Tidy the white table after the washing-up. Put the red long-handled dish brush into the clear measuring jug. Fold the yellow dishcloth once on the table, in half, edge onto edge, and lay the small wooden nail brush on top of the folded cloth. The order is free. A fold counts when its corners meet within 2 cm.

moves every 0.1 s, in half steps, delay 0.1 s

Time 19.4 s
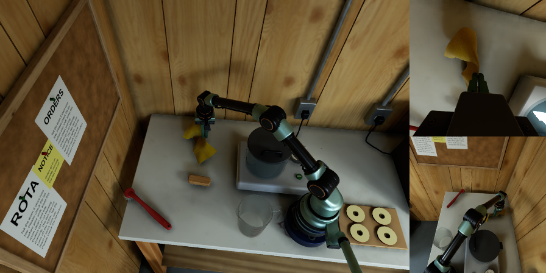C554 R503760440500600500600500501003

R524494506500518500500
R529504484498518499500
R536518456498520499500
R538522442500520500500
R539524443500520500500
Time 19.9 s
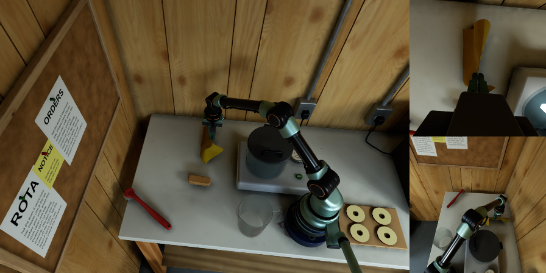C554 R513762435500600500598500483003

R541530474498516499500
R542538513498510499500
R544542536500506500500
R544542536500504500500
R529528523500504500500
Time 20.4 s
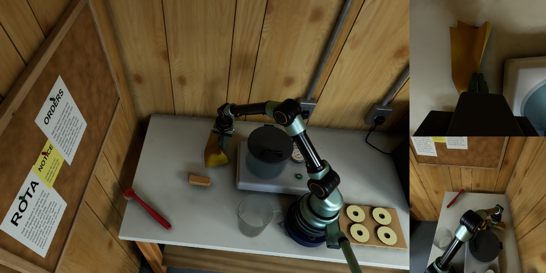C554 R523770434500600500596500472003

R511510511
hold
hold
hold
hold
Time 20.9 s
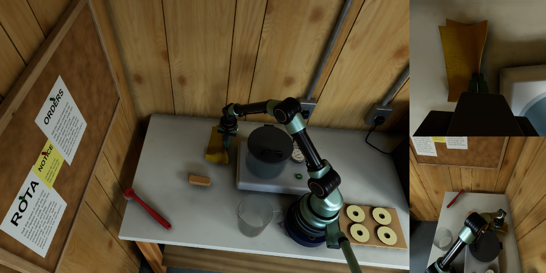C554 R527774437500600500596500471003

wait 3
R500496500500496500500
R496484500500484500500
R488470502500470500500
R486462503500462500500
R486462503500460500500
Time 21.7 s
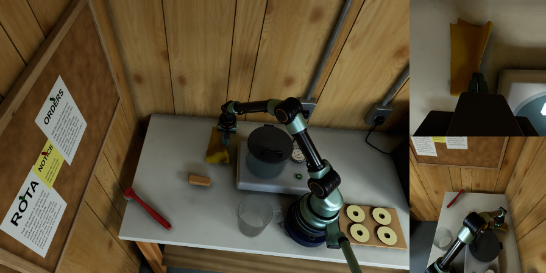C554 R525769437500600500599500486003

R486472503500464500500
R486482503500470500500
R486486503500472500500
R486488503500472500500
R493494501500482500500
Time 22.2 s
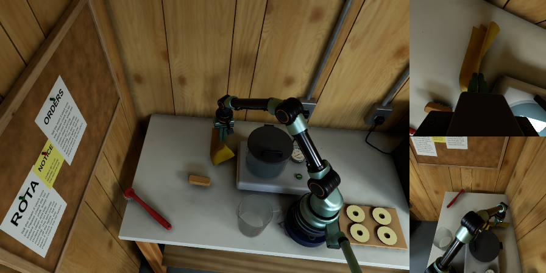C554 R521763438500600500598500520003

R498498499
R500500500
hold
hold
hold
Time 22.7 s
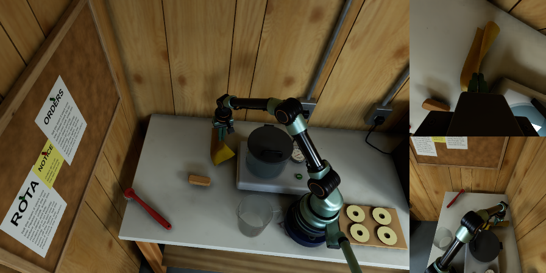C554 R521762438500600500597500523003

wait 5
R500502500500520500500
R503504499498538499500
R504506500498544499500
R504508502500544500500
R508512506500532500500
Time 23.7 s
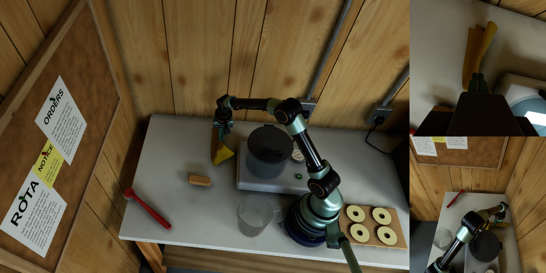C554 R521763438500600500600500496003

R513518510500520500500
R515520511500514500500
R515520511500512500500
R516522513500510500500
R520526515500508500500
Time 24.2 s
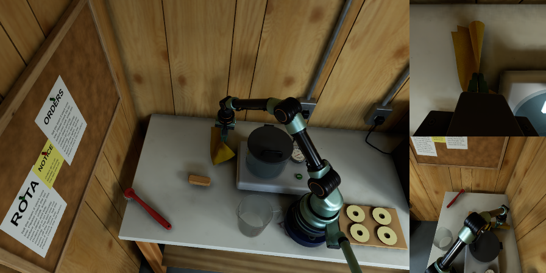C554 R525769441500600500597500478003

R522526516500508500500
R519524512500506500500
R512514507
hold
hold
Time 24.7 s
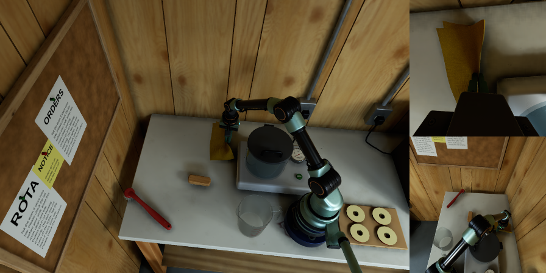C554 R529774444501600499596499473003

hold
hold
R500500500500500500537
hold
hold
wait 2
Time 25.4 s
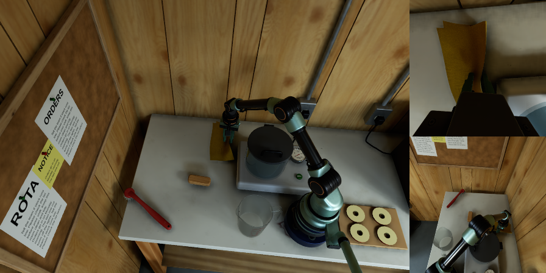C554 R529774444500600499596499473035

hold
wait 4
R512494512502500501500
R525490528
R526492546
R520498556
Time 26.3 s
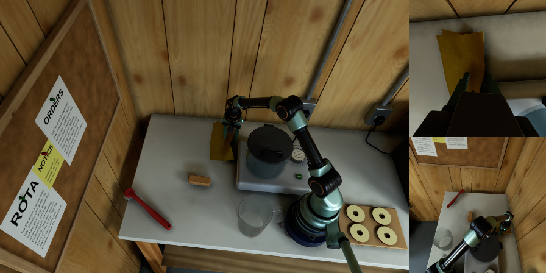C554 R533773450500600500596500473040

R516500561
R514500558
R518502534
R522504509
R522504499
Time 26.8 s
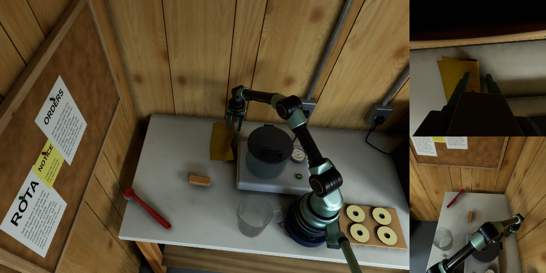C554 R538773461500600500596500473040

R521504496
R521508496
R519510497
R517512496
R516514498
